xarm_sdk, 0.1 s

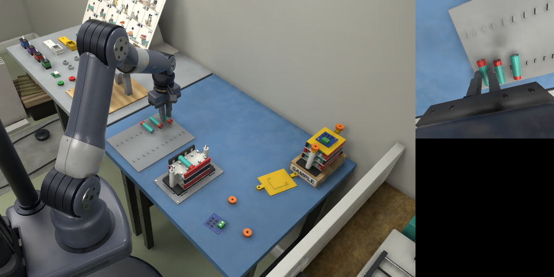R 445 302 37, 0 0 -100, -97 -24 0, 17. Base. Camera 72 -612 878, 38 61 -70, 87 -49 4
arm.set_servo_cartesian([445.2, 301.6, 36.5, -179.9, 0.1, -76.4])
arm.set_gripper_position(130)
base.move(0.0, 0.0, 0.0)

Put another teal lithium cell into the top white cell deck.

arm.set_servo_cartesian([440.1, 247.2, 61.8, -179.9, 0.1, -76.5])
arm.set_gripper_position(0)
base.move(0.1, -0.2, 0.0)
